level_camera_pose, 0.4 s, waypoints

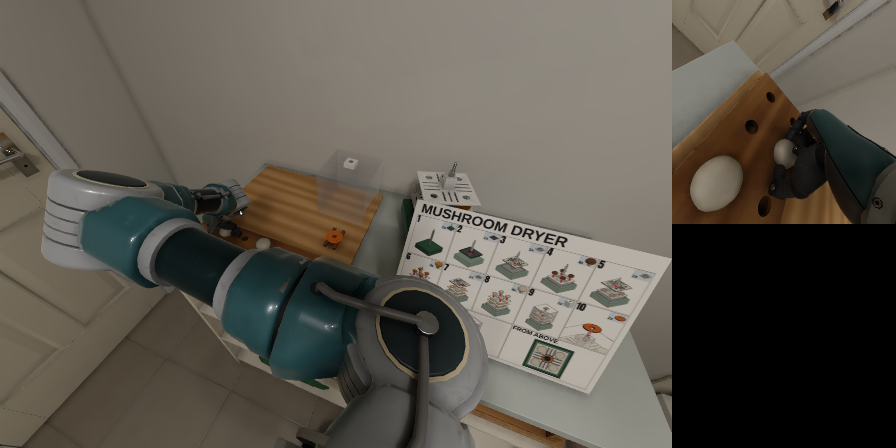R -330 584 544, 9 97 22, -92 0 38, 23, tips 16 20 107, 17 73 108, 6 44 74, -10 40 66, -21 39 59. Base. Head -68 45. Camera 613, 0 71 71, 100 0 0
R417646386509597522408500538023t500500500i500500500m500500500r500500500l500500500 B500500500 E500500

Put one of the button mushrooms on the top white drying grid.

R418644386509597522408500538007t500505498i500494498m500500496r500500496l501500496
